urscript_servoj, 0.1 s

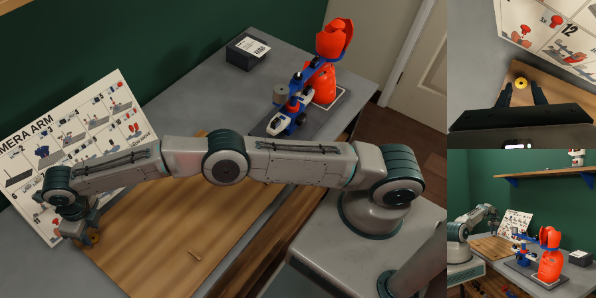R joints -38 74 19 31 -18 77 19, 593 488 50, 0 0 -100, 48 -88 0, 39. Torso joints 501. Base. Camera 50 613 946, 39 -49 -78, -78 -63 0
servoj([-0.6589, 1.2951, 0.3237, 0.5397, -0.3187, 1.3366, 0.3250])
rq_move(164)
set_torso([0.501])
set_base([0.000, 0.000, 0.0000])

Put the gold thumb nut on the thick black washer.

servoj([-0.6575, 1.3054, 0.3192, 0.5662, -0.3182, 1.2995, 0.3379])
set_base([0.000, 0.000, 0.0001])
